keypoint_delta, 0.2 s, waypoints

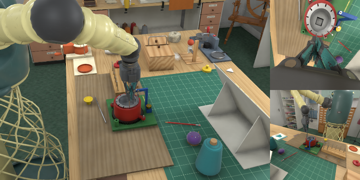R -19 718 966, 0 100 0, 97 0 23, 2. Base. Camera 919, 0 58 81, 100 0 0

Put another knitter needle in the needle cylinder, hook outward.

R501507501504501500495501498 B501500500
